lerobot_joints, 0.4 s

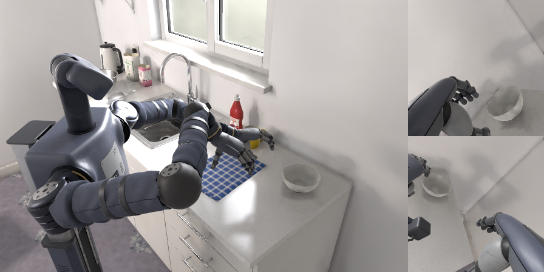R joints 109 9 -89 103 -107 92 -86, 481 71 1174, 0 0 -100, 100 0 0, 96, tips 15 -12 123, 21 106 124, 4 106 125, -13 107 122, -28 104 102. L joints 53 62 -59 123 8 -72 75, 596 290 1089, 54 12 -83, -82 -17 -55, 59, tips 15 -10 124, 21 -84 125, 4 -84 125, -12 -84 122, -28 -87 109. Torso joints 755. Camera 498 -744 1789, -11 85 -52, 99 11 -3
{"right_j1.pos": 109.4, "right_j2.pos": 8.5, "right_j3.pos": -89.0, "right_j4.pos": 102.7, "right_j5.pos": -107.3, "right_j6.pos": 92.3, "right_j7.pos": -86.2, "right_grip.pos": 100, "right_thumb_x.pos": 14.9, "right_thumb_y.pos": -11.9, "right_thumb_z.pos": 123.1, "right_index_x.pos": 21.1, "right_index_y.pos": 105.6, "right_index_z.pos": 124.2, "right_middle_x.pos": 3.9, "right_middle_y.pos": 106.2, "right_middle_z.pos": 125.3, "right_ring_x.pos": -12.6, "right_ring_y.pos": 106.7, "right_ring_z.pos": 121.6, "right_little_x.pos": -28.2, "right_little_y.pos": 104.3, "right_little_z.pos": 102.2, "left_j1.pos": 52.9, "left_j2.pos": 61.8, "left_j3.pos": -58.5, "left_j4.pos": 123.1, "left_j5.pos": 8.2, "left_j6.pos": -71.7, "left_j7.pos": 75.0, "left_grip.pos": 62, "left_thumb_x.pos": 15.1, "left_thumb_y.pos": -9.7, "left_thumb_z.pos": 124.4, "left_index_x.pos": 21.0, "left_index_y.pos": -83.7, "left_index_z.pos": 125.5, "left_middle_x.pos": 4.1, "left_middle_y.pos": -84.3, "left_middle_z.pos": 125.4, "left_ring_x.pos": -12.4, "left_ring_y.pos": -84.4, "left_ring_z.pos": 121.6, "left_little_x.pos": -27.5, "left_little_y.pos": -86.5, "left_little_z.pos": 109.4, "t1.pos": 755.0}

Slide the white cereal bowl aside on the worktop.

{"right_j1.pos": 109.4, "right_j2.pos": 8.5, "right_j3.pos": -89.0, "right_j4.pos": 102.8, "right_j5.pos": -107.3, "right_j6.pos": 92.3, "right_j7.pos": -86.1, "right_grip.pos": 100, "right_thumb_x.pos": 14.9, "right_thumb_y.pos": -11.9, "right_thumb_z.pos": 123.1, "right_index_x.pos": 21.1, "right_index_y.pos": 105.6, "right_index_z.pos": 124.2, "right_middle_x.pos": 3.9, "right_middle_y.pos": 106.2, "right_middle_z.pos": 125.3, "right_ring_x.pos": -12.6, "right_ring_y.pos": 106.7, "right_ring_z.pos": 121.6, "right_little_x.pos": -28.2, "right_little_y.pos": 104.3, "right_little_z.pos": 102.2, "left_j1.pos": 49.4, "left_j2.pos": 53.4, "left_j3.pos": -62.8, "left_j4.pos": 111.2, "left_j5.pos": -7.7, "left_j6.pos": -65.3, "left_j7.pos": 81.4, "left_grip.pos": 61, "left_thumb_x.pos": 15.2, "left_thumb_y.pos": -9.5, "left_thumb_z.pos": 124.4, "left_index_x.pos": 21.0, "left_index_y.pos": -83.8, "left_index_z.pos": 125.5, "left_middle_x.pos": 4.1, "left_middle_y.pos": -85.0, "left_middle_z.pos": 125.4, "left_ring_x.pos": -12.5, "left_ring_y.pos": -84.8, "left_ring_z.pos": 121.6, "left_little_x.pos": -27.5, "left_little_y.pos": -86.6, "left_little_z.pos": 109.4, "t1.pos": 755.8}
